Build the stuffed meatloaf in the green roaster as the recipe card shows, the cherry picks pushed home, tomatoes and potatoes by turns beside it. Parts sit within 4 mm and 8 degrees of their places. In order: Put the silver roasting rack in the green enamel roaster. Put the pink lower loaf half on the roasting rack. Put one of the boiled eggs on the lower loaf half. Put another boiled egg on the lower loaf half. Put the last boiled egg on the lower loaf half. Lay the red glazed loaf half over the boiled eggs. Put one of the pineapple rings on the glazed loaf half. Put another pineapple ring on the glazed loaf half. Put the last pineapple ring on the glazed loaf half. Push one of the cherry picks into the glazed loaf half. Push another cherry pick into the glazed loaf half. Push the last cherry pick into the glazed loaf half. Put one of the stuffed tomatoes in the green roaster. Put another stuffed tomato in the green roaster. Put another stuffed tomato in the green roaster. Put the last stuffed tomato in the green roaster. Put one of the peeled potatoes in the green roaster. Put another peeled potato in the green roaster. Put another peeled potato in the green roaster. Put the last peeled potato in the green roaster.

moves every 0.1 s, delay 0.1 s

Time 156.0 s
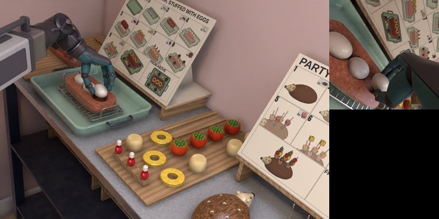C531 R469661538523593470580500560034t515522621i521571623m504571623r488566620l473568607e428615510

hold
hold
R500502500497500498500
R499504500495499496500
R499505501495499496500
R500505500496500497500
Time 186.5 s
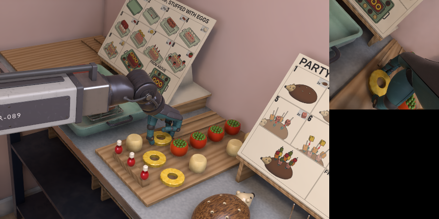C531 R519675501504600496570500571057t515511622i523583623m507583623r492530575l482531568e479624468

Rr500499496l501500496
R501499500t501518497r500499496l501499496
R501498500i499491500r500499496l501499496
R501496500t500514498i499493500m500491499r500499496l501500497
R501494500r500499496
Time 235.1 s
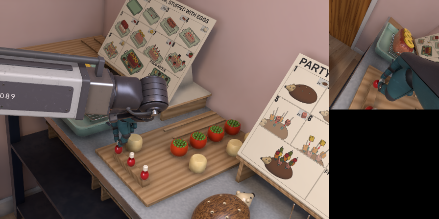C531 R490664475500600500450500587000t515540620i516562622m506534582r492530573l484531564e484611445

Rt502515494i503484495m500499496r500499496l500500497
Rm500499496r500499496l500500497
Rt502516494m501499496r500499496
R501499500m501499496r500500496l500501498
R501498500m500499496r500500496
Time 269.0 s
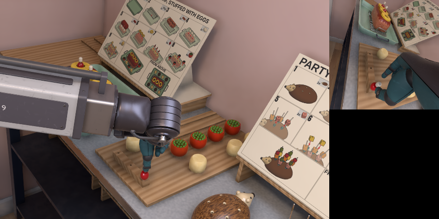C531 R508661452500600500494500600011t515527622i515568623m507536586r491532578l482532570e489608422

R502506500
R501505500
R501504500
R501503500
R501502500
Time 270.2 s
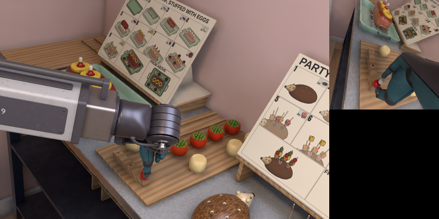C531 R509665452500600500494500600010t515527622i515568623m507536586r491532578l482532570e490611422

Rt500504500i501497500
Rt500504500i500501500
Rt500504500
Rt500504500i500498500
Rt499504500i500496499
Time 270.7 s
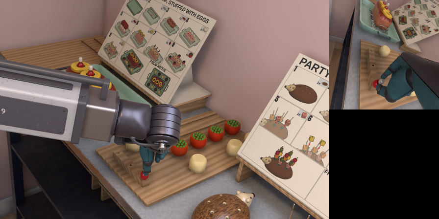C531 R509665452500600500494500600000t515535622i516564622m507536586r491532578l482532570e490611422

Rt500504500i501495499
Rt500500499i500501500
Rt501506497i501494499m500499499r500499498l501500500
Rt502513495i502487497m500498496r501499496l501499496
Rt502516493i502482495l502499496
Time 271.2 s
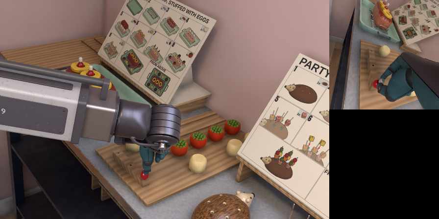C531 R509665452500600500494500600000t515538621i516561622m507536586r491531578l482532569e490611422

Ri502484495m500498496r500499496l502499496
Rt503519493i503484495m500498496r500499496l502500496
Rm500498496r500499496l501499496
Rm500499496r500499496l501499496
Rt503519492m500499496r500499496l500499496
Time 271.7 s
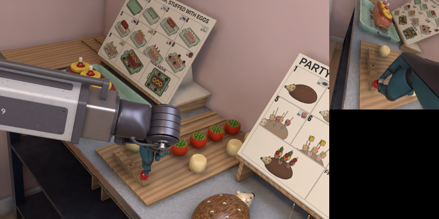C531 R509665452500600500494500600000t515538622i517559622m507533580r492530572l484531563e490611422

R501499500m500499496r500499496
R501498500m500499496r500499496
R501497500t504519492m500499496r500500496l500501499
R500496500m501499496r500500496l500501499
R500495500
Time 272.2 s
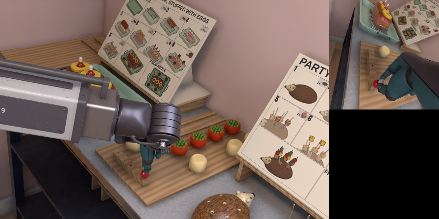C531 R509664452500600500494500600000t515538622i517559622m507532574r492529566l483530558e490611422

R500494500m500500497r500500497
R501493500
R501493500
R501492501
R501492501
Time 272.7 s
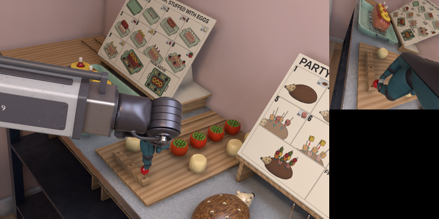C531 R509660451500600500494500600000t515538622i517559622m507532570r492529565l483531557e489608422

R501495500
R501499500
Rt505519492m500501499l501500500
hold
R501499501
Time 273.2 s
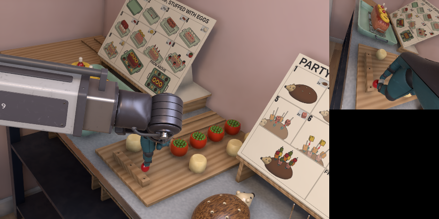C531 R509659452500600500494500600000t515538622i517559622m507532570r492528564l483531556e489606422

R500495504
R500489508
R499483514
R497479520500501501500
R495478529500502501500
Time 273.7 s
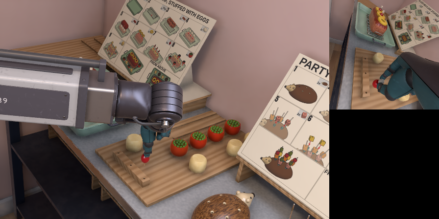C531 R508653456500600500494500600000t516538622i517559622m507533570r492528564l483531556e489603425

R494478536500502500500
R492482540500502500500
R491486542500503500500
R491489544501503500500
R491489544501502500500t505520491
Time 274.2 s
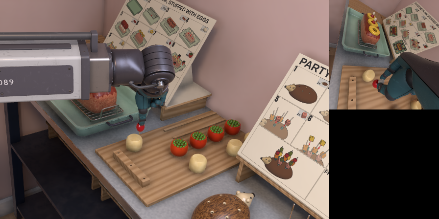C531 R503643476500600499498501600000t516538622i517559622m507533570r492528564l483531556e484594440

R490490543501502500500
R488491543501503500500
R485492543501503500500
R484494542501502500500
R482495541501502500500
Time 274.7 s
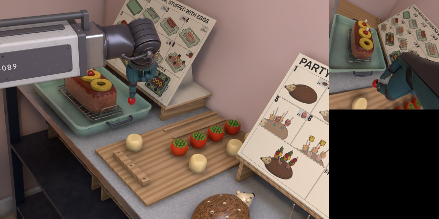C531 R495638499500600499503501600000t517538622i517559622m507533570r492528564l483531556e477590458

R480496541
R478497539501501500500
R478497538501501500500
R478498535501501500500
R478499532501501500500
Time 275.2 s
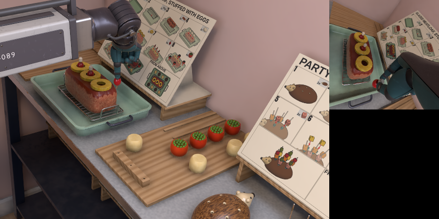C531 R482636520500600499505501600000t517538622i517559622m507533570r492528564l483531556e467588475

R480501528
R483502525501501501500
R487507520
R490511514
R493513509500500500500
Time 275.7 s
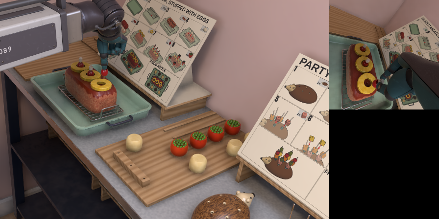C531 R472638533500600500507500600000t517538622i517559622m507533570r492528564l483531556e458589486

R496513505
R498510503
R500506501
R501503500
hold
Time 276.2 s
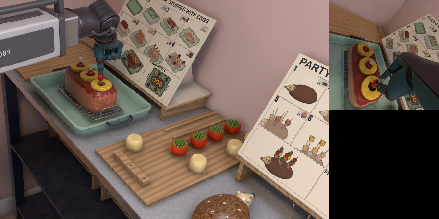C531 R470643535500600500507500600000t517538622i517559622m507533570r492528564l483531556e455594489

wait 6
R502500499
R502501499
R502502499
R502503499
hold
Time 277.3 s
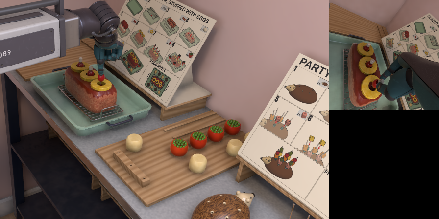C531 R470644535500600500507500600000t517538622i517559622m507533570r492528564l483531556e456594489

R502502500
R502502500
R501502499
R501502499
R501503499
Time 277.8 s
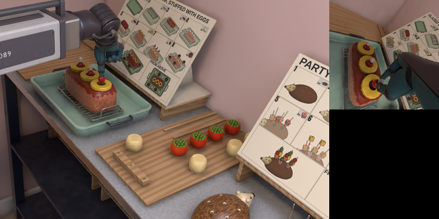C531 R471645535500600500507500600000t517538622i517559622m507533570r492528564l483531556e456595489

R502503500
R502503500
hold
hold
hold
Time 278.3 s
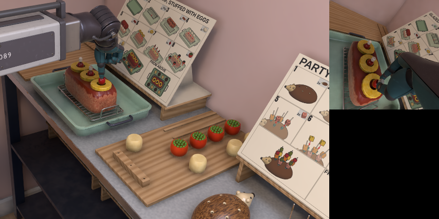C531 R471646535500600500507500600000t517538622i517559622m507533570r492528564l483531556e456596489

R500501499
R500503499
R501503500
R501503500
R501503500
R501503500
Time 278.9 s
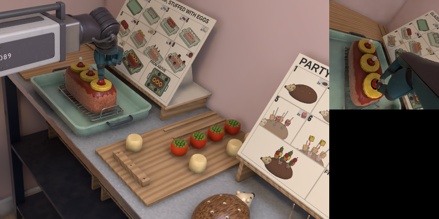C531 R470648535500600500507500600000t517538622i517559622m507533570r492528564l483531556e456597489

R501503500
R501503500
hold
R501502499
R501502499
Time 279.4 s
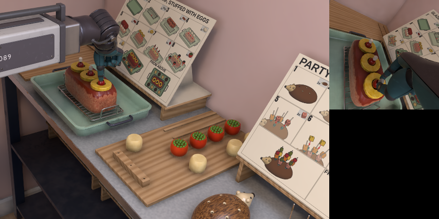C531 R470649535500600500507500600000t517538622i517559622m507533570r492528564l483531556e456598489

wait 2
R501501499t503515494i501489497
R501500499t503512495i500492498
R501499499t502510496i500494498
R501498500t501508497i500495499m500500501l500500502
R501498500t501507498i500495499m500500503r499501500l500500503
R501497500t500506498i500495499m500500504r499501501l500500504
R501496499t501505498i501496499m500501505r500501502l501500504
R501496499t501505498m500501505r500500503l501500505
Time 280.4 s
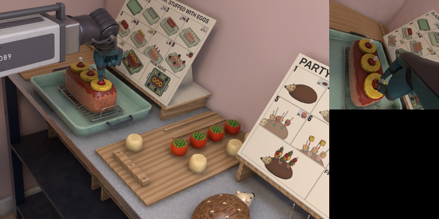C531 R470648535500600500507500600000t516538622i516561622m507532572r492529566l483531558e456598489

Rm500501504
R501497499i500497499m500500503r500500502l500501504
Rm500500502
Rt500504499m500501502r500501501l500501503
Rm500501502
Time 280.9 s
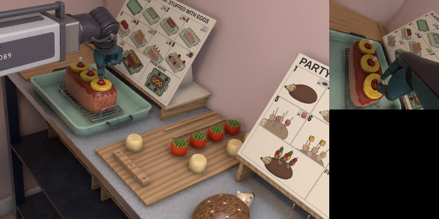C531 R470647535500600500507500600000t516538622i516561622m507534579r492530572l483531564e456597489

hold
Rt500503499i500498500
R501498500t500501500i500499500l501500500
R501496500t500499500i500501500m500500499l500500499
R501494500
R501493500
R501491500t500495500i500504501m500500503r500500502l500500502
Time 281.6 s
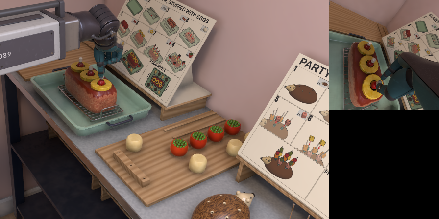C531 R470645536500600500507500600000t516537622i516562622m507534579r492530572l482531563e456596489

R501490499t499492500i499507501m500501505r499500504
R502489499t499492500m500502506r499500504l500501502
R502489499i499503500r499501504l500501505
R501493499t500497500l500501505
R501497499m499500501l500501502
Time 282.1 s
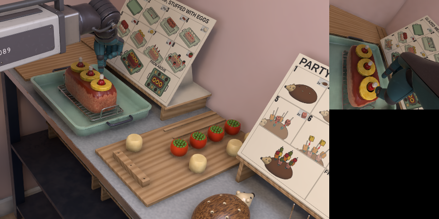C531 R470640535500600500507500600009t515528622i515568623m507536586r491531577l482532568e456591489

Rl500500502
Rm500500501
Rl500500501
Rt500496501i501506501m500502504
Rt500485502i500517500m499512518
Rt500473501i505527498m498539533
Rt500473500i505525497m501559530l500500501
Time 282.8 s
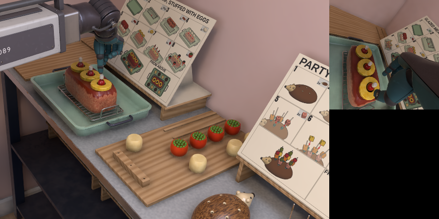C531 R470640535500600500507500600029t515518624i516580623m505544600r491531578l482532570e456591489

Rt500478498i504518496m502547516
Ri505509498m501528502
Rm500514499
hold
R502500499t500501500i500498501m500498500
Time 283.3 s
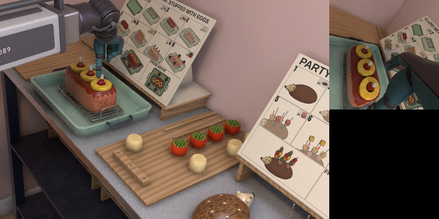C531 R470640535500600500507500600093t515491622i524603619m506603623r491531578l482532570e456591489

R507501495500499500500t500505500i500495502m500491500
R512501490500498500500t500508500i500492502m500488500
R519501484500496499500t500510500i500491503m500489500
R526501479500495499500t500510500i500491502m500496500
R533502473500494499500t500510500i500492502m500496500
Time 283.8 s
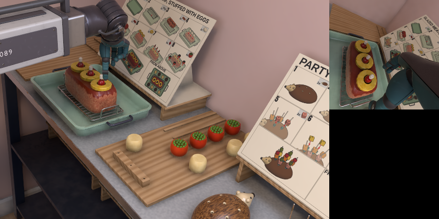C531 R476640531501600500503500600077t515500622i524593622m506591623r491531578l482532570e460591486

R537503469500493499500t500499500m500499500
R539504467500492499500t500504500i500493500m500495499r500499497l501500499
R540504467500492499500t500499500i500500499m500498500r500500499l500500501
R540505467500492499500t500504500i500501500
R539506467499491499500t500504499i500500501m500497500l500500501
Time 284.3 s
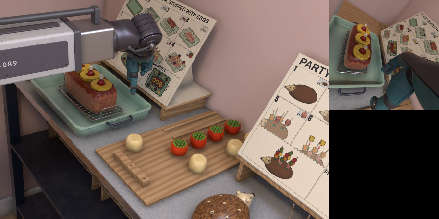C531 R497642515503600501489499599065t515506623i524585623m506587623r491531578l482532570e479593475

R539507468499491499500t500502499i500501500m500499500
R539507469499492499500i500501500
R537509470500492499500i500501500m500501500
R534511472500492499500m500501500
R532512474499492499500
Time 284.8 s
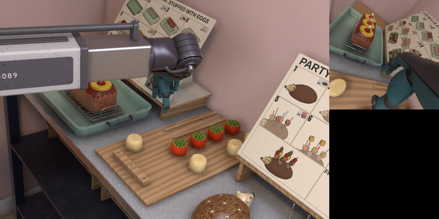C531 R517646499504600502473499596063t515509622i524587623m506586623r491531578l481532570e501596464

R529513475499492500500
R525517479500493500500
R520522484500495499500
R513525490
R508526496
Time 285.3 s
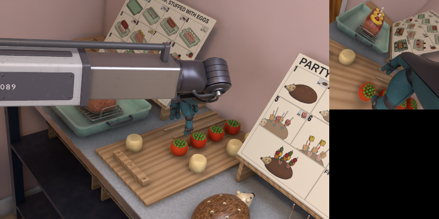C531 R530654489504600503462499592063t515508622i524587623m506586623r491531578l481532570e518603456

R503525498
R501522499
R500520499
R500517499
R500514499
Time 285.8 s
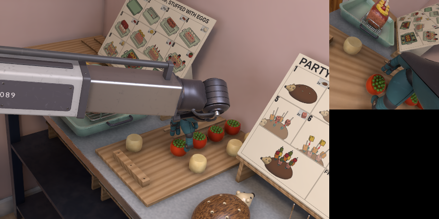C531 R532668487505600502462500592063t515508622i524587623m506586623r491531578l481532570e520614455

R501511500
R501508500
R500506500
hold
hold
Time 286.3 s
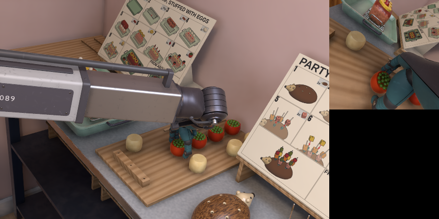C531 R532673487505600502462500592063t515508622i524587623m506586623r491531578l481532570e520618455

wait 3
R500501500
hold
R500500500
hold
hold
Ri500502499m500498500
Rt500503500i500499500m500495500
Rt500507500i500495500m500492500
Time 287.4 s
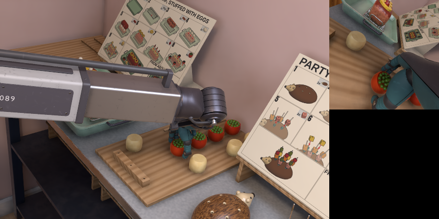C531 R531673487505600502462500592063t515509622i524588623m506585623r491531578l481532570e520619455

Rt500510500i500491500m500495500
Ri500491500m500495500
Rt500498500i500502500m500498500
Rt500504499i500501500m500495499r500499497l501500499
Rt501512498i499497500m500492498r501499496l502499496
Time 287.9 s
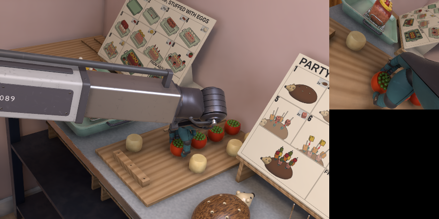C531 R531673487505600502462500592049t515515622i524581623m506578623r491531578l482532570e520619455

Rt501515498i499494500m500491498r501499496
Rt500515497i499493499m500489497r500499496l502500496
Rm500488497r500499496l502500496
Rt500516496i500493499m500487497r500499496l501499496
Rr500499496l501499496
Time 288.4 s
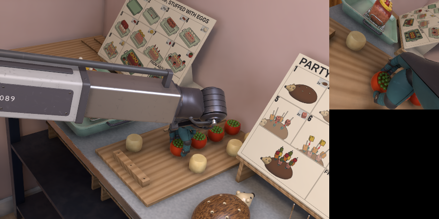C531 R531673487505600502462500592044t516518622i523578623m506577623r492530572l484531563e520619455

Rr500499496l500500497
R500499500r500499496l500500498
R500497500r500499496l500500498
R500496500
R501495500r500500497l500501498
R501494500
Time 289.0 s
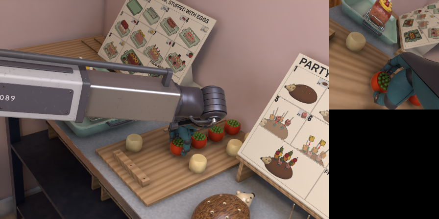C531 R531672487505600502462500592044t516518621i524577623m506576623r492528567l483530558e519618455

R501493500
R500491499r500501498
R500491499
R500494500
hold
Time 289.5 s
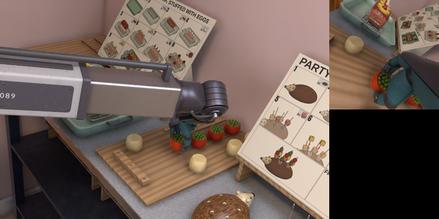C531 R531668487505600502462500592044t516518621i524577623m506576623r492529564l483531556e519614455

hold
hold
R499494502500498500500
R497486505500496500500
R493479510500495500500
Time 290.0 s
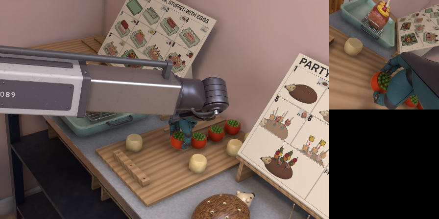C531 R531666488505600502460500592044t516518621i524577623m506576623r492529564l483531556e519613455

R489476516500494501500
R483479525500491501500
R480483532500489500500
R477489536500489500500
R476494538500489500500
